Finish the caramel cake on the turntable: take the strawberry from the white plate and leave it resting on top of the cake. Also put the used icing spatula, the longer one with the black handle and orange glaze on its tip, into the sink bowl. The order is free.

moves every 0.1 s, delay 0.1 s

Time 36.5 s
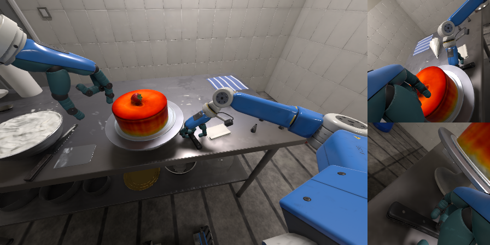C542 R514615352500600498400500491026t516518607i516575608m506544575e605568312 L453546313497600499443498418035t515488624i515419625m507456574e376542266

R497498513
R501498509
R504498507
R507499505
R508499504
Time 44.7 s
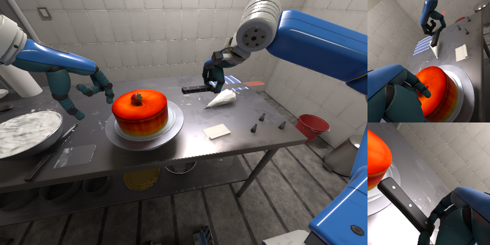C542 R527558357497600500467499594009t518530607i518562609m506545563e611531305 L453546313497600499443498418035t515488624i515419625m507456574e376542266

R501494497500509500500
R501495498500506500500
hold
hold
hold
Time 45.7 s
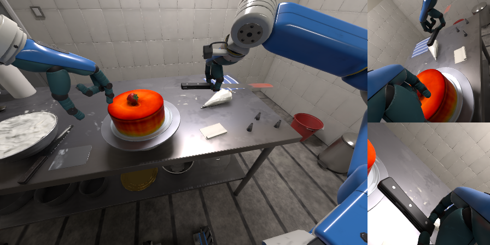C542 R528556355499600500480500598009t518530607i518562609m506545563e614530305 L453546313498600499443498418035t515488624i515419625m507456574e380542268

R507499499500501501500 B483473448
B481470440
Rt499515491i504482489 B479467433
B477464428
B475462425
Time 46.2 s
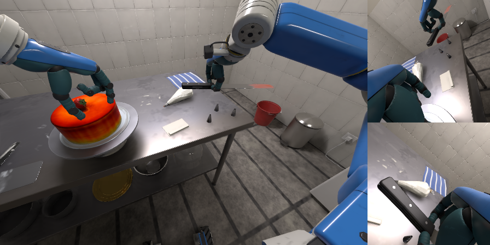C543 R528556356498600500481500598009t518530607i518562609m506545563e610530306 L454546313497600499443498418035t515488624i515419625m507456574e376542266

B474461422
B474461421
B475462424
L499499498500500500500 B476463427
L498499498 B478466431
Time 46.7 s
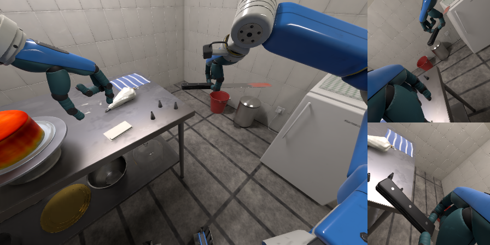C543 R527556355498600500481499598008t517530607i518562609m506545563e609530307 L453546313497600499443497418035t515488624i515419625m507456574e375542266

B480469436
B483472445
B486476454
B489482464
B492487474
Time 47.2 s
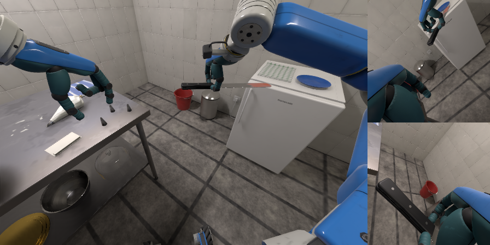C542 R527556356497600500481499598008t517530607i518562609m506545563e609530305 L453546313497600499443497418035t515488624i515419625m507456574e375542267

B496493486
B499497494
B501495491
B503489481
B505482470
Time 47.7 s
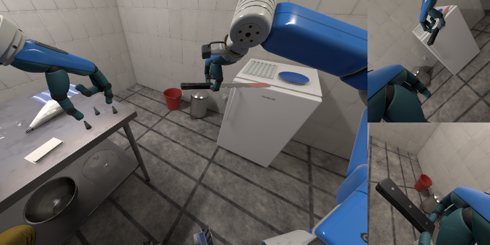C542 R527556356498600500481499598008t517530607i518562609m506545563e609530308 L453546313497600499443498418035t515488624i515419625m507456574e376542266

B507475459
B508470449
B508466441
B509462434
B509459427
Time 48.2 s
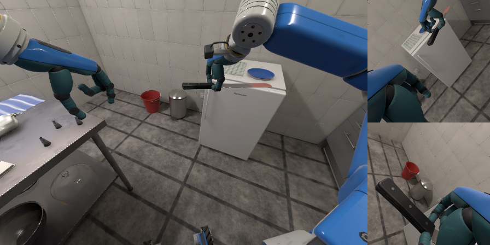C543 R528556356498600500481500598008t517530607i518562609m506545563e611530306 L454546313497600499443497418035t515488624i515419625m507456574e377542267

B509457424
B510455422
B511455422
B510456423
B509457425
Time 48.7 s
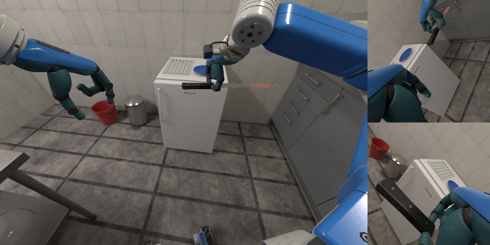C543 R527556356498600500481500598008t517530607i518562609m506545563e610530306 L453546313497600499443497418035t515488624i515419625m507456574e376542266

B509460430
B509464437
B508468445
B506473453
B505479463
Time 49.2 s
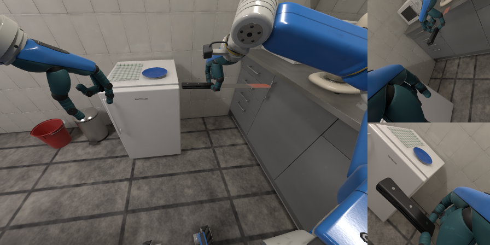C543 R527556355497600500481499598008t517530607i518562609m506545563e608530306 L453546313497600499443497418035t515488624i515419625m507456574e375542266

B504485473
B503491484
B502497493
B504498492
B509495482
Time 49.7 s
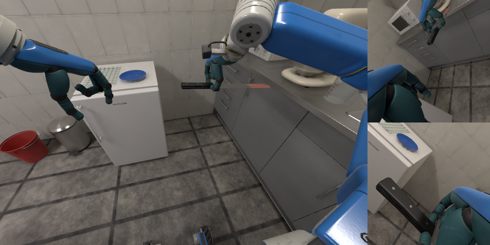C543 R526556355497600500481499598008t517530607i518562609m506545563e607530307 L452546313497600499443497418035t515488624i515419625m507456574e374542265

B515491471
B521488461
B526485451
B530482442
B533480434
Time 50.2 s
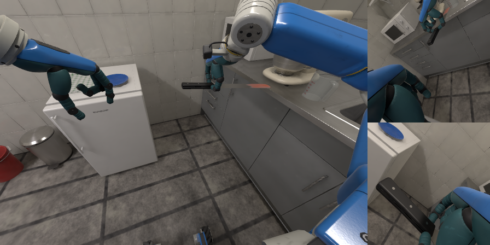C542 R528556356498600500481499598008t517530607i518562609m506545563e613530306 L453546313497600499443498418035t515488624i515419625m507456574e379542272

B535479428
B537477424
B539476423
B539476423
B538476423
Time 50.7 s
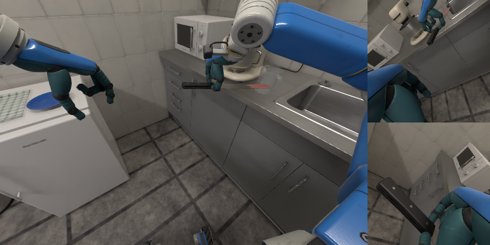C542 R527556356498600500481499598008t517530607i518562609m506545563e613530306 L453546313497600499443498418035t515488624i515419625m507456574e379542273

B537477425
B536478428
B532480435
B528483444
B525486451
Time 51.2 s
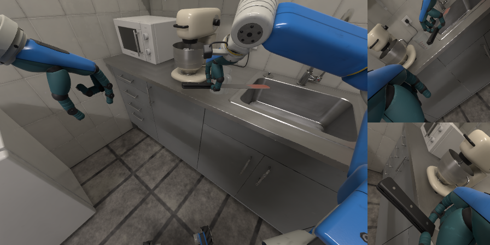C543 R527556355498600500481500598008t517530607i518562609m506545563e609530306 L453546313497600499443497418035t515488624i515419625m507456574e376542265

B520489461
B514492472
B509495482
B504498492
B504501492
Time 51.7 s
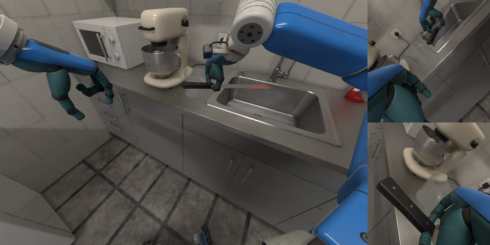C543 R527556355497600500481500598008t517530607i518562609m506545563e608530306 L453546313497600499443497418035t515488624i515419625m507456574e375542266

B509503484
B517505472
B524506461
B530507451
B535508443
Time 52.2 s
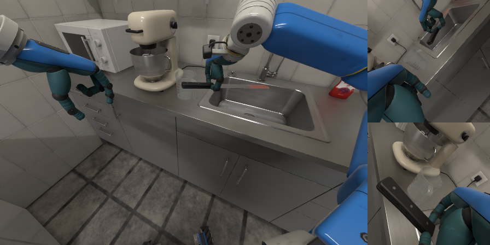C542 R527556356498600500481499598008t517530607i518562609m506545563e609530308 L453546313497600499443498418035t515488624i515419625m507456574e376542267

B539510436
B542510429
B545510425
B547511423
B548511421
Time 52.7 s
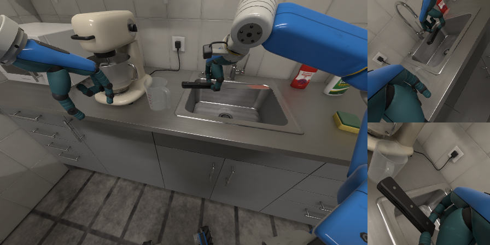C542 R527556356498600500481499598008t517530607i518562609m506545563e611530307 L453546313497600499443498418035t515488624i515419625m507456574e376542273

B547510423
B544510427
B542510431
B537509439
B532508446
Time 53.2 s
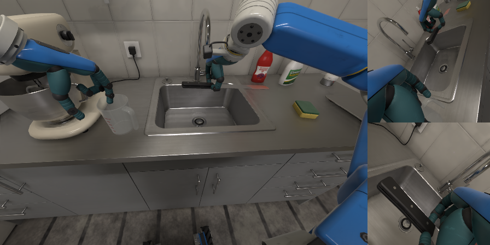C543 R527556356498600500481500598008t517530607i518562609m506545563e610530306 L453546313497600499443497418035t515488624i515419625m507456574e376542266

B526506455
B521505465
B514504476
B507502487
hold
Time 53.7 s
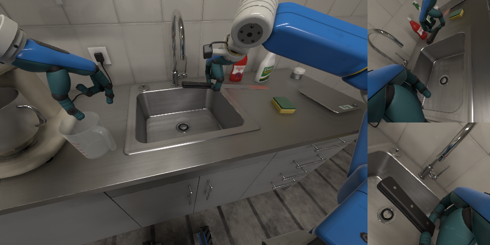C543 R527556355498600500481500598008t517530607i518562609m506545563e609530306 L453546313497600499443497418035t515488624i515419625m507456574e376542266

hold
hold
hold
hold
hold
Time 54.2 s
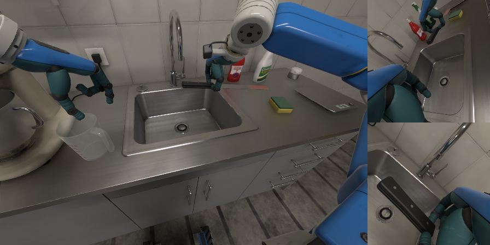C542 R527556356498600500481499598008t517530607i518562609m506545563e609530307 L453546313497600499443498418035t515488624i515419625m507456574e376542266

hold
R499499499
R491504504
R481511511500499500500
R469518518
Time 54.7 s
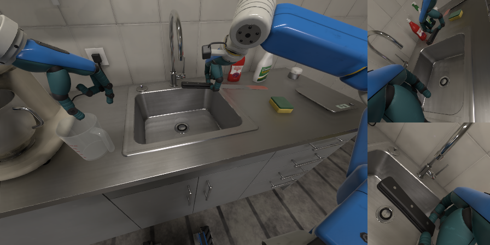C542 R525558357498600500481499598008t517530607i518562609m506545563e606531310 L453546313497600499443498418035t515488624i515419625m507456574e376542266

R462521522500498500500
R458523524
R457523524501498500500
R458525523501498500500
R460527521501498500500
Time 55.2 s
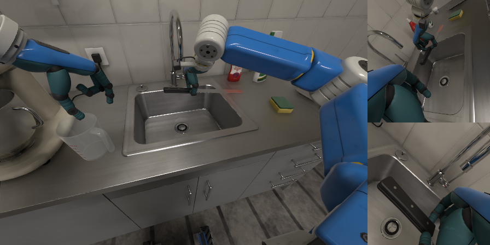C542 R508568367498600499479500598008t517530607i518562609m506545563e593537321 L453546313497600499443497418035t515488624i515419625m507456574e376542266

R465533520
R469537518500498500500e471517512
R477543515499499500500
R484546512497500499500
R491551509497500499500
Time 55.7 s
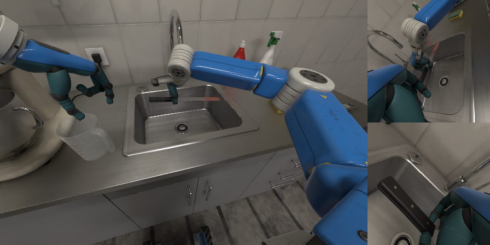C542 R491586377499600498476501597008t517530607i518562609m506545563e577545328 L453546313497600499443498418035t515488624i515419625m507456574e376542266

R495552507497500499500
R498552504497500500500e492525501
R499552503496500500500
R500552503496500499500
R499550503497500499500
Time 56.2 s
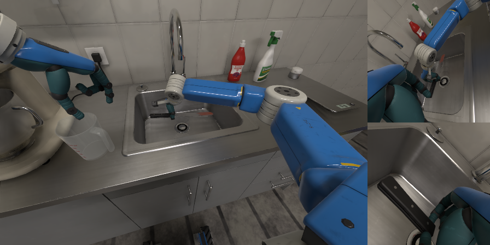C542 R488612381500600491476509597008t517530607i518562609m506545563e571557330 L453546313497600499443498418035t515488624i515419625m507456574e376542266

R499544502
R499535501
R500525499e495511498
R501518499
R501509498t502514492i504482488
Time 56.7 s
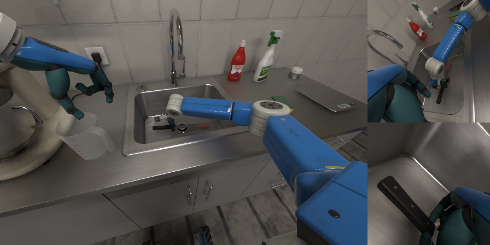C542 R488634382501599488476512596008t517530607i518562609m506545563e567569328 L453546313497600499443498418035t515488624i515419625m507456574e376542266

hold
hold
hold
hold
hold
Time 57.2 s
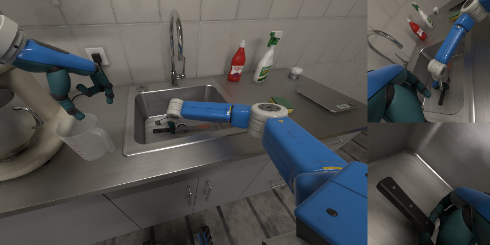C542 R488636382501599489476511596007t518530607i518561608m506545563e567569328 L453546313497600499443498418035t515488624i515419625m507456574e376542266

hold
R501498500
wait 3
R501499499
R501501499
R501503500
R501504499
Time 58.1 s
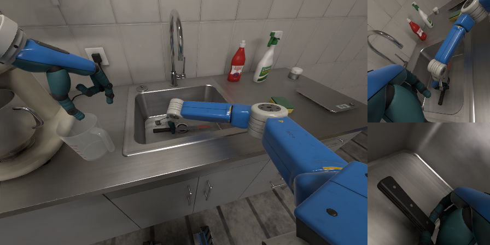C542 R488637382501599489476511596007t518531606i518561608m506545563e567570328 L453546313497600499443498418035t515488624i515419625m507456574e376542266

R501504499
R501505498
R501505499
R501504498
R501504499
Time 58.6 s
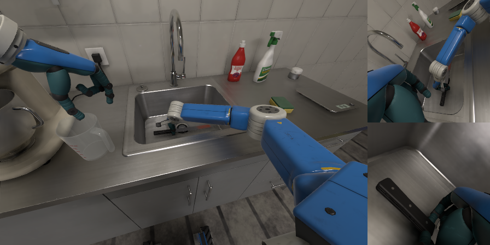C542 R488640382502599489476511596007t518531606i518561608m506545563e567572328 L453546313497600499443498418035t515488624i515419625m507456574e376542266

R501504499
R501498499
hold
hold
hold
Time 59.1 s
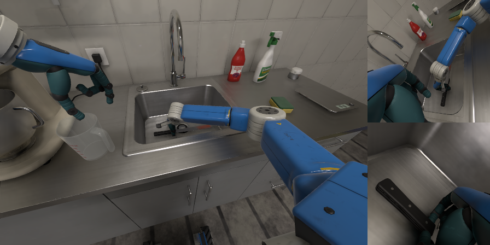C542 R488640382502599489476511596007t518531606i518561607m506545563e567572328 L453546313497600499443498418035t515488624i515419625m507456574e376542266

hold
hold
Rt500511495i503486493
Rt500504498i501494498
Rt500499500i499501500
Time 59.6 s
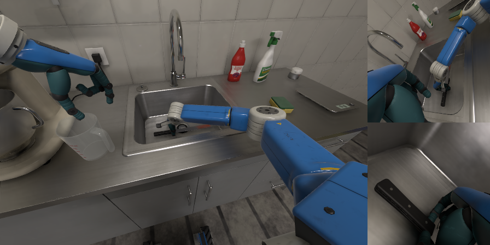C542 R488640382501599489476511596007t518531606i520561608m506545563e567572328 L453546313497600499443498418035t515488624i515419625m507456574e376542266

Rt500497500i499503500
Rt500495500i499504499
Rt499486501i498516499m500499505
Rt497485501i497516499m500500506
Rt497491500i498510500m500500506
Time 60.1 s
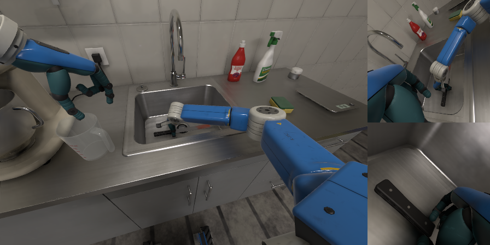C542 R488640382501599489476511596023t517520608i517573608m506544566e567572328 L453546313497600499443498418035t515488624i515419625m507456574e376542266

Rt499498499m500500506
Rm500499505
hold
R501494499i500499500
R501488499m500500501
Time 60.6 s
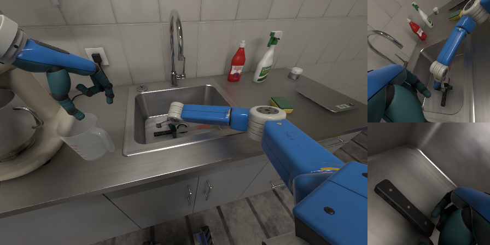C542 R488640382501599489476511596031t515515607i516579608m506543574e567572328 L453546313497600499443498418035t515488624i515419625m507456574e376542266

R501478499
R501470499
R502460496
R502452492501500501500
R503449490502500501500e511474502
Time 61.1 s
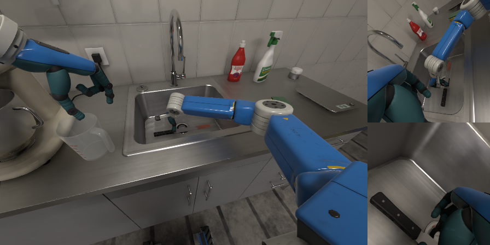C542 R488627381501599489476511596030t515515607i516578608m506543574e569567329 L453546313497600499443498418035t515488624i515419625m507456574e376542266

R503449489503500501500
R503449488
R503450486502500501500
R505451482503500501500
R506453477503500501500
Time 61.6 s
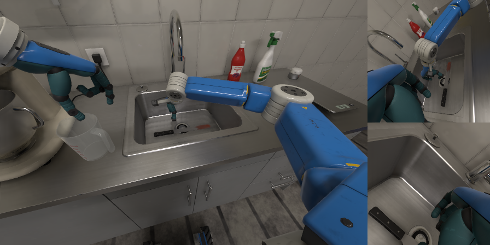C542 R489602375499600494476506597030t515516607i516578608m506543574e575555329 L453547313497600499443498418035t515488624i515419625m507456574e376542266

R507456472503500500500e510477497
R507460469502500500500
R506467471502500500500
R505475475
R504484481501500500500
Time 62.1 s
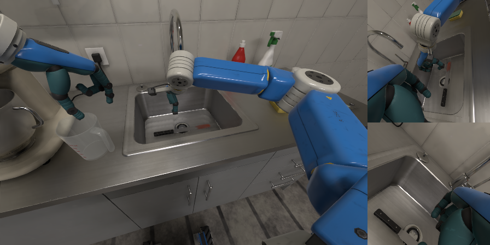C542 R492583362498600499476501597030t515516607i516578608m506543574e581544327 L453546313497600499443498418035t515488624i515419625m507456574e376542266

R503488487
R502494493
R501497497
hold
hold
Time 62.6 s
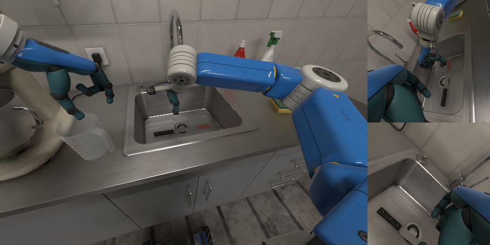C542 R493579358498600500476500597030t515516607i516578608m506543574e582542327 L453546313497600499443498418035t515488624i515419625m507456574e376542266

hold
hold
hold
hold
hold
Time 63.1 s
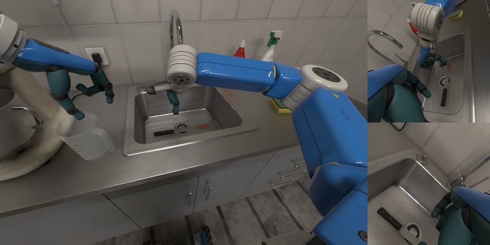C542 R493579358498600499476500597030t515516607i516578608m506543574e582542327 L453546313497600499443498418035t515488624i515419625m507456574e376542266

done
